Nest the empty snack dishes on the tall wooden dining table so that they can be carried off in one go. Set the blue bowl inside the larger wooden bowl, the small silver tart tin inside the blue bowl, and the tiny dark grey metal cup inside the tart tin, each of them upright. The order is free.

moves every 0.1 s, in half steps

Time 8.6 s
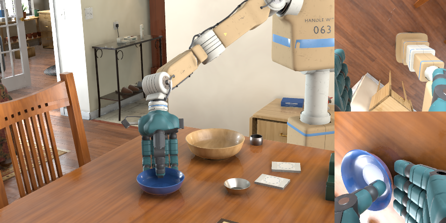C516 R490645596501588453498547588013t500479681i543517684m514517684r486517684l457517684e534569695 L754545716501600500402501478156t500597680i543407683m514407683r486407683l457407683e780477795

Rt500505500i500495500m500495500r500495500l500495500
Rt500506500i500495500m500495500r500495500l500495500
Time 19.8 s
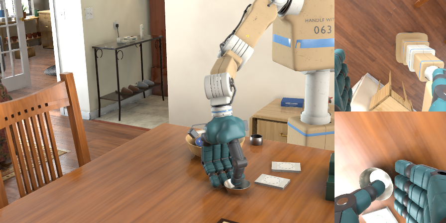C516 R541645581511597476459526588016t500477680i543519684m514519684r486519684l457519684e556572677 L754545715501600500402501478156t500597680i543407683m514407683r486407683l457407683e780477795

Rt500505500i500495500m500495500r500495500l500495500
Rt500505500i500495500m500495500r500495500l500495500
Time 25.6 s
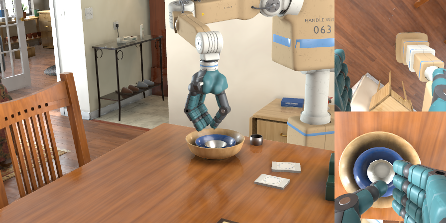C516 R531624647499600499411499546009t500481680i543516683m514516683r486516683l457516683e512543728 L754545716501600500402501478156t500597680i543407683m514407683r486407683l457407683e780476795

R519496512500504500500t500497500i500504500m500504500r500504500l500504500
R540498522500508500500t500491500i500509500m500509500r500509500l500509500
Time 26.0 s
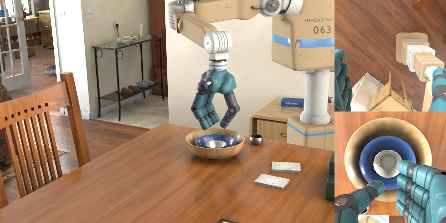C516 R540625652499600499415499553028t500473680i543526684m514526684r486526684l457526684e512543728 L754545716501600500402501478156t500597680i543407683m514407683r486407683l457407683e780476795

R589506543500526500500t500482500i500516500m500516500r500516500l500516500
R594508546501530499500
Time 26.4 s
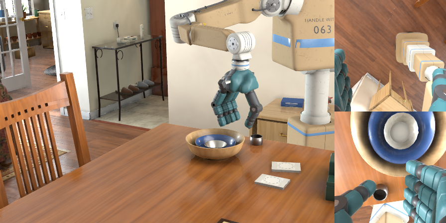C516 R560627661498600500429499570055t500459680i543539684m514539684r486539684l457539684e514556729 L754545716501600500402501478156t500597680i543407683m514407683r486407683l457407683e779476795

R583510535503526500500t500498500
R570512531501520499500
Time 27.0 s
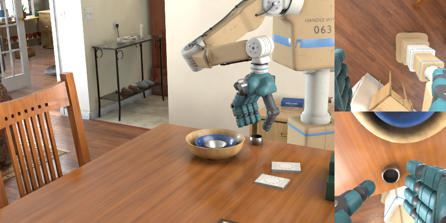C516 R575632667499600501440499580056t500458680i543540684m514540684r486540684l457540684e526583729 L754545716501600500402501478156t500597680i543407683m514407683r486407683l457407683e780476795

hold
hold
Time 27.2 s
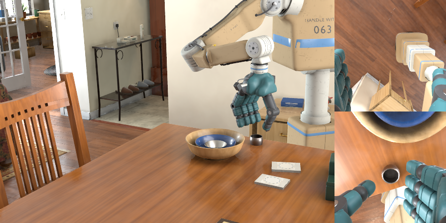C516 R575632667499600501440499580056t500458680i543540684m514540684r486540684l457540684e526583729 L754545716501600500402501478156t500597680i543407683m514407683r486407683l457407683e780476795

hold
hold
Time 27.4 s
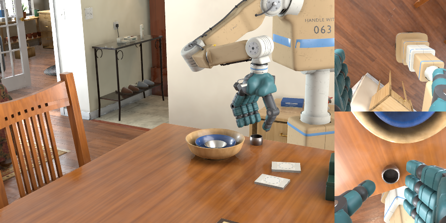C516 R575632667499600501440498580056t500458680i543540684m514540684r486540684l457540684e526583729 L754545716501600500402501478156t500597680i543407683m514407683r486407683l457407683e780476795

R499498501
hold
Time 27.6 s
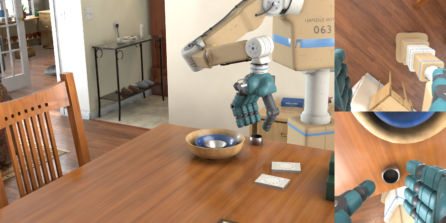C516 R575632667499600501440498580056t500458680i543540684m514540684r486540684l457540684e526583729 L754545716501600500402501478156t500597680i543407683m514407683r486407683l457407683e780476795

R497498503
hold
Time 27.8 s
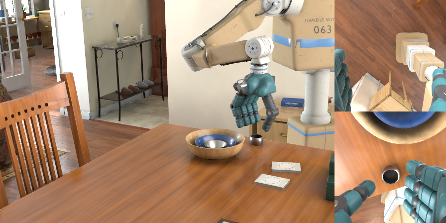C516 R575632667499600501440498580056t500458680i543540684m514540684r486540684l457540684e526583729 L754545716501600500402501478156t500597680i543407683m514407683r486407683l457407683e779476795

R500498503
R500500503
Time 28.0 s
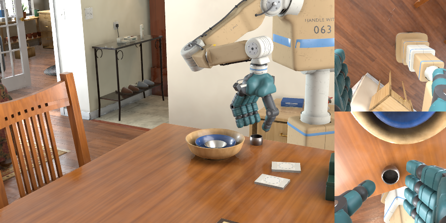C516 R575633667499600501440498580056t500458680i543540684m514540684r486540684l457540684e526583730 L754545716501600500402501478156t500597680i543407683m514407683r486407683l457407683e779476795

R502516504
R500534506
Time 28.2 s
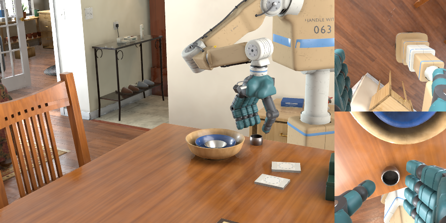C516 R575635667499600501440498580056t500458680i543540684m514540684r486540684l457540684e527584730 L754545716501600500402501478156t500597680i543407683m514407683r486407683l457407683e779476795

R500542506
R500538503
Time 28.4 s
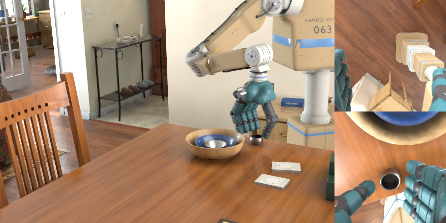C516 R575640667499600502440498580056t500458680i543540684m514540684r486540684l457540684e530589733 L754545716501600500402501478156t500597680i543407683m514407683r486407683l457407683e779476795

R500530503
R502520504
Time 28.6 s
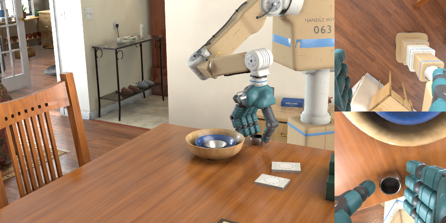C516 R575644667499600502440498580056t500458680i543540684m514540684r486540684l457540684e532593734 L754545716501600500402501478156t500597680i543407683m514407683r486407683l457407683e779476795

R502510504
hold
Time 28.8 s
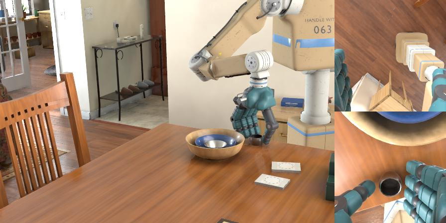C516 R575645667499600501440498580056t500458680i543540684m514540684r486540684l457540684e533594735 L754545716501600500402501478156t500597680i543407683m514407683r486407683l457407683e779476795

hold
hold
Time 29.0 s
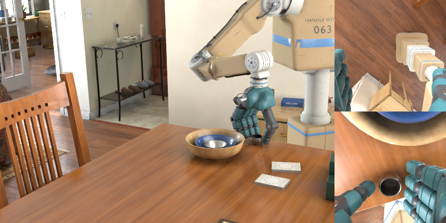C516 R575645667499600501440498580056t500458680i543540684m514540684r486540684l457540684e533594735 L754545716501600500402501478156t500597680i543407683m514407683r486407683l457407683e779476795

Rt500505500i500495500m500495500r500495500l500495500
hold
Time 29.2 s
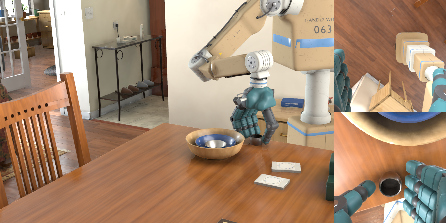C516 R575645667499600501440498580053t500459680i543538684m514538684r486538684l457538684e533594735 L754545716501600500402501478156t500597680i543407683m514407683r486407683l457407683e779476795

Ri500495500m500495500r500495500l500495500
Rt500505500i500495500m500495500r500495500l500495500
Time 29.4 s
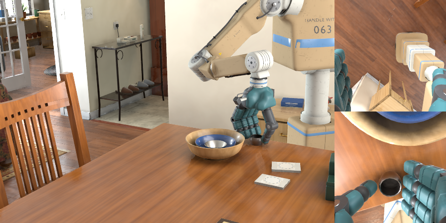C516 R575645667499600501440498580047t500461680i543535684m514535684r486535684l457535684e533594735 L754545716501600500402501478156t500597680i543407683m514407683r486407683l457407683e779476795

Rt500505500i500495500m500495500r500495500l500495500
Rt500505500i500495500m500495500r500495500l500495500
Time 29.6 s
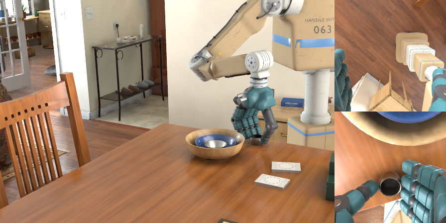C516 R575645667499600501440498580042t500464680i543531684m514531684r486531684l457531684e533594735 L754545716501600500402501478156t500597680i543407683m514407683r486407683l457407683e779476795

Rt500505500i500495500m500495500r500495500l500495500
Rt500505500i500495500m500495500r500495500l500495500
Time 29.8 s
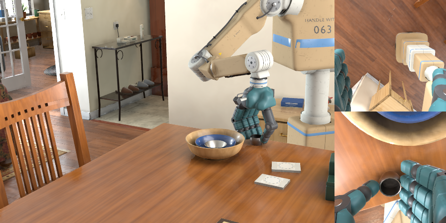C516 R575645667499600501440498580037t500466680i543529684m514529684r486529684l457529684e533594735 L754545716501600500402501478156t500597680i543407683m514407683r486407683l457407683e779476795

Rt500499500i500495500m500501500r500495500l500495500
Rt500499500i500495500m500501500r500495500l500495500
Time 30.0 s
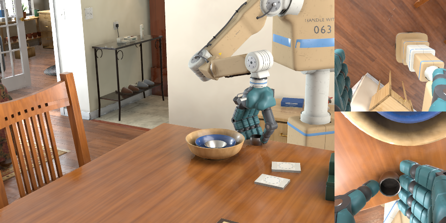C516 R575644667499600501440498580037t500465681i543528684m514528684r486528684l457528684e533594735 L754545716501600500402501478156t500597680i543407683m514407683r486407683l457407683e779476795

Ri500494500r500494500l500494500
hold
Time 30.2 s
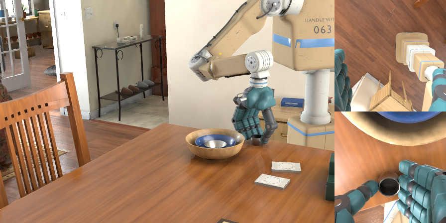C516 R575644667499600501440498580037t500464681i543526684m514526684r486526684l457526684e533594735 L754545716500600500402501478156t500597680i543407683m514407683r486407683l457407683e779476795

Ri500494500r500494500l500494500
Rt500501500i500494500r500494500l500494500
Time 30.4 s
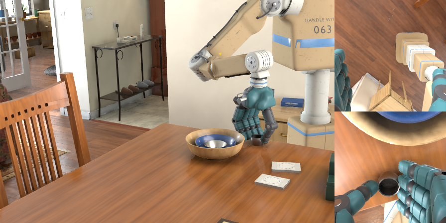C516 R575644667499600501440498580037t500463681i543526684m514526684r486526684l457526684e533594735 L754545716500600500402501478156t500597680i543407683m514407683r486407683l457407683e779476795

Ri500493499r500493499l500493499
Ri500493499r500493499l500493499
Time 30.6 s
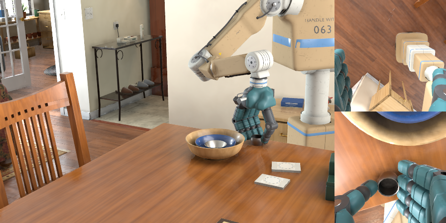C516 R575644667499600501440498580036t500462681i543524684m514524684r486524684l457524684e533594735 L754545716500600500402501478156t500597680i543407683m514407683r486407683l457407683e779476795

Rt500501499i500493499r500498499l500493499
hold
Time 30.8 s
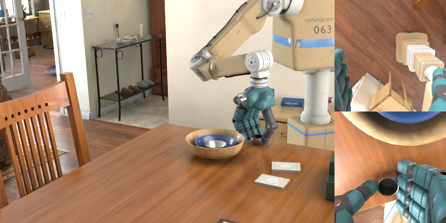C516 R575644667499600501440499580036t500462681i543524684m514524684r486524684l457524684e533594735 L754545716500600500402501478156t500597680i543407683m514407683r486407683l457407683e779476795

hold
Rt500501499
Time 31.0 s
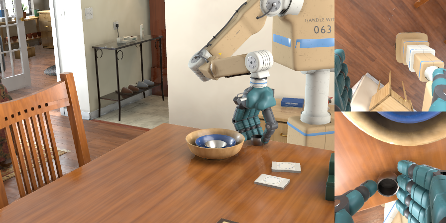C516 R575644667499600501440499580037t500461680i543524684m514524684r486524684l457524684e533594735 L754545716501600500402501478156t500597680i543407683m514407683r486407683l457407683e779476795

hold
Rt500501500i500498499l500498499
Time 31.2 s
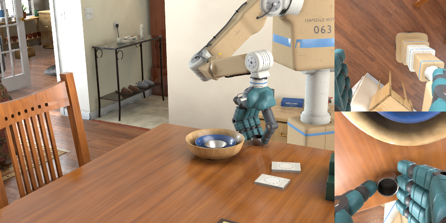C516 R575645667499600501440498580037t500461680i543524684m514524684r486524684l457524684e533594735 L754545716501600500402501478156t500597680i543407683m514407683r486407683l457407683e779476795

Rt500507499i500496499m500496499r500496499l500496499
Rt500514497i500493498m500493498r500493498l500493498
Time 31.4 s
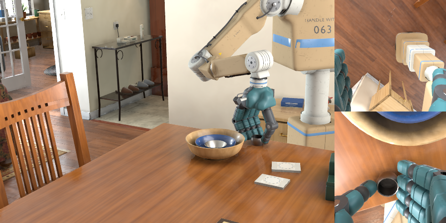C516 R575645667499600501440498580036t500461680i543523684m514523684r486523684l457523684e533594735 L754545716501600500402501478156t500597680i543407683m514407683r486407683l457407683e779476795

Rt500520494i500491497m500491497r500491497l500491497
hold
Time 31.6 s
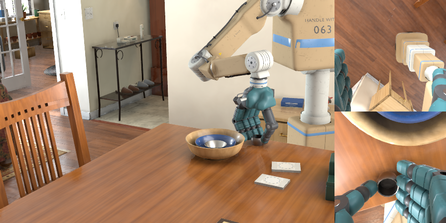C516 R575645667499600501440498580034t500463680i543522683m514522683r486522683l457522683e533594735 L754545716501600500402501478156t500597680i543407683m514407683r486407683l457407683e779476795

Rt500519495
Rr500492497
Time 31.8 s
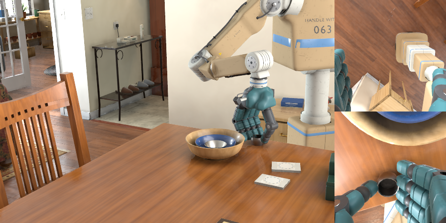C516 R575645667499600501440498580033t500463679i543522683m514523683r486522683l457522683e533594735 L754545716501600500402501478156t500597680i543407683m514407683r486407683l457407683e779476795

R500484503r500491497
R500460503
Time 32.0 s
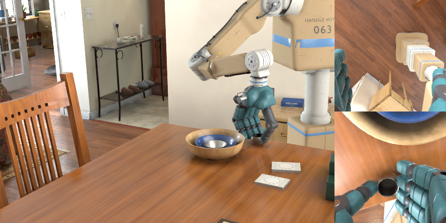C516 R575643667499600501440499580033t500463679i543522683m514523683r486522683l457522683e533594735 L754545716501600500402501478156t500597680i543407683m514407683r486407683l457407683e779476795

R489432495500504500500
R469410487500510500500
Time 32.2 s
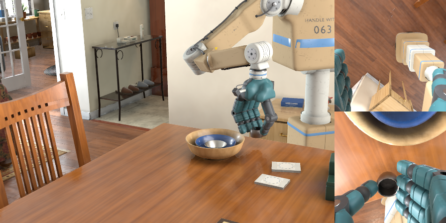C516 R574635666499600501442498581033t500463679i543522683m514523683r486522683l457522683e528587732 L754545716500600500402500478156t500597680i543407683m514407683r486407683l457407683e779476795

R443414473500512500500
R416434461500514500500
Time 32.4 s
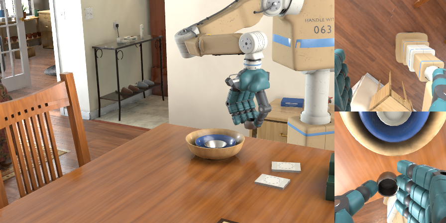C516 R566626663498600501446498584033t500463679i543522683m514523683r486522683l457522683e519569728 L754545716500600500402500478156t500597680i543407683m514407683r486407683l457407683e780476795

R400460449501516499500
R398480442500518500500
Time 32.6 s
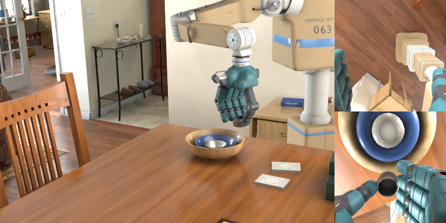C516 R555623657499600502451497587033t500463679i543522683m514523683r486522683l457522683e514554727 L754545716500600500402500478156t500597680i543407683m514407683r486407683l457407683e780476795

R404498442499516501500
R408510446497514500500
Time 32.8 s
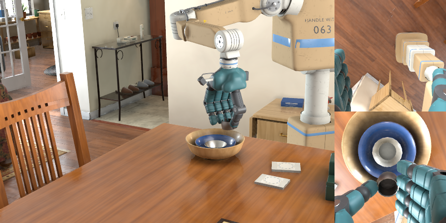C516 R545624650499600502457498590033t500463679i543522683m514523683r486522683l457522683e514552726 L754545716500600500402500478156t500597680i543407683m514407683r486407683l457407683e780476795

R427522458497510500500
R454532476499508501500
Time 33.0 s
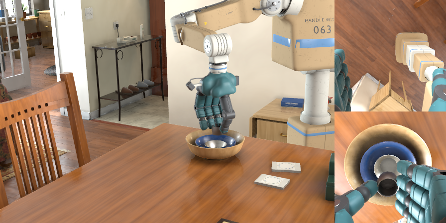C516 R537627646500600502460498592033t500463679i543522683m514523683r486522683l457522683e515555725 L754545716501600500402501478156t500597680i543407683m514407683r486407683l457407683e780476795

R479528491
R494512500
